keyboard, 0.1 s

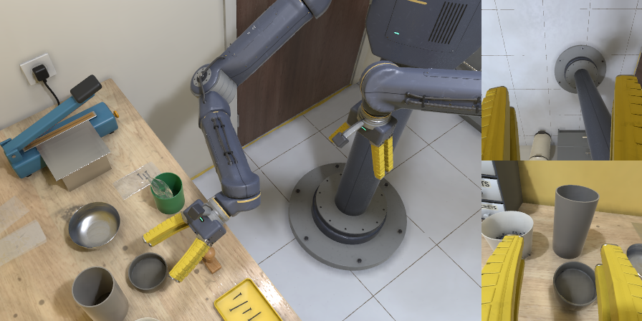R -178 1005 413, -76 27 -59, -61 1 79, 86. L 282 926 643, 0 100 0, -67 0 74, 110. Camera 1140, 0 83 56, 100 0 0

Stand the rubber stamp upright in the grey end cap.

R> d15 w6 i1 l1 x20
